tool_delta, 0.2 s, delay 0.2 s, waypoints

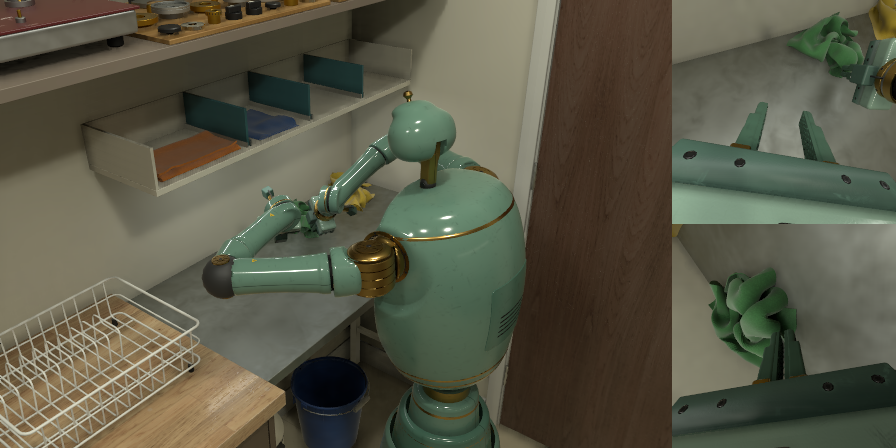R -77 1009 1839, -27 75 60, 31 66 -68, 4. L -177 910 1625, -18 67 72, 97 -1 25, 40. Base. Camera 1919, 0 48 88, 100 1 0

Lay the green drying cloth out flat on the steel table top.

R504503525499498497496 L500500500 B500500500
